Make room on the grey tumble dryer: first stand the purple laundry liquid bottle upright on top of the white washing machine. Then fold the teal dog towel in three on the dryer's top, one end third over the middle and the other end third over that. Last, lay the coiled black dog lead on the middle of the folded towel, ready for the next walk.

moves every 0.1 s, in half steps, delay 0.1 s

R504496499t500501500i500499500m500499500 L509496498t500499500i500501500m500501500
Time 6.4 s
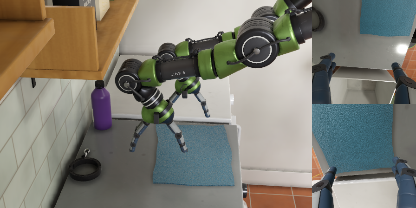C529 R528719629500600500400500510126t500425646i512574647m488574647e592633622 L502695539500600500600500490126t500575645i512426647m488426647e564608523

R500496500499504501500t500509500i500491500m500491500 L504494499500494503500t500491500i500509500m500509500
R493494501495508507500t500512500i500488500m500488500 L496494498501486507500t500488500i500512500m500512500
R481490506491516511500t500511500i500489500m500489500 L490494498504478510500t500489500i500511500m500511500
R474488510488524516500t500504501i500498501m500498501 L492494500502480509500t500489500i500511500m500511500
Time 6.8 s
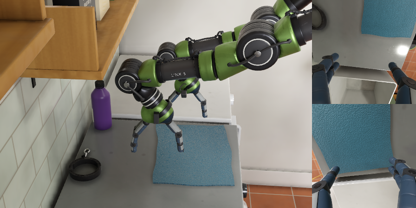C529 R526719629497600498401498514109t500436646i512562647m488562647e592633623 L500694539497600500600503497110t500564646i512437647m488437647e566611522

R476488509488524514500t500517502i500488502m500488502 Lt500489500i500511500m500511500
R487492507t500505500i500497500m500497500 Lt500489500i500511500m500511500
Rt500516501i500487501m500487501 Lt500489500i500511500m500511500
Rt500492498i500504498m500504498 Lt500489500i500511500m500511500
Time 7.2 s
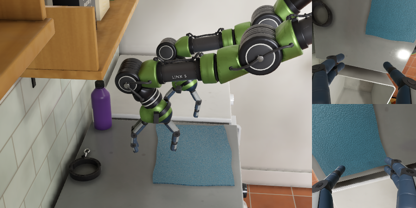C529 R523717630491599493403493524092t500446647i512555648m488555648e592633625 L500694539495600501600505502085t500552646i512449647m488450647e566612522

Lt500489500i500511500m500511500
Lt500499500i500501500m500501500
Ri500504499m500504499 Lt500490499i500508499m500508499
R504496499 Lt500496500i500504500m500504500
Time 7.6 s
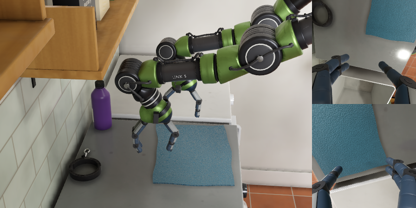C529 R523717630491599493403493524104t500439646i512559647m488559647e592633625 L499694539495600501600505502069t500544646i512457647m488457647e566612522

R506496497 Lt500490498i500508499m500508499
R507496496 Lt500499500i500501500m500501500
Lt500501500
hold
